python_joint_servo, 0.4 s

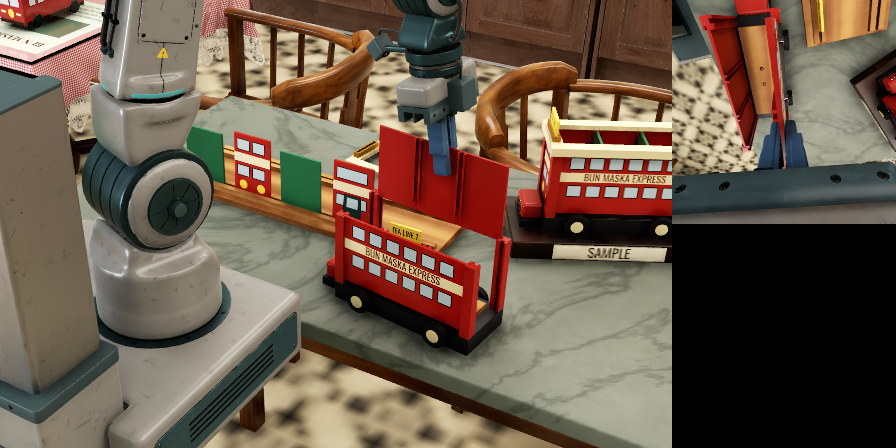R joints 21 5 -10 127 -12 45 -105, 363 -220 206, -2 -18 -98, 99 -13 0, 3. Torso joints 505. Base. Camera -647 -652 774, 74 43 -52, 51 -86 1
arm.servo_j([0.361, 0.088, -0.179, 2.212, -0.212, 0.783, -1.833])
arm.gripper.move(0.003)
torso.move(0.505)
base.move(0.000, 0.000, 0.000)

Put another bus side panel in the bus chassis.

arm.servo_j([0.364, 0.175, -0.181, 2.268, -0.223, 0.642, -1.807])
arm.gripper.move(0.000)
